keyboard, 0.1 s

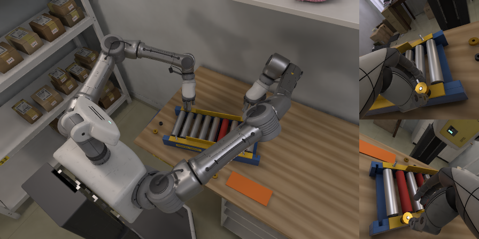R 229 946 711, 0 100 0, -83 0 -55, 36, tips 14 24 134, 25 77 135, 7 76 135, -11 43 71. L -81 1008 818, -1 100 0, 0 0 100, 19, tips 16 -33 134, 25 -68 136, 7 -67 135, -11 -46 60. Base. Camera 1103, -10 80 59, 99 12 0

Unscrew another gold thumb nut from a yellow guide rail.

L> a1 q9 x15
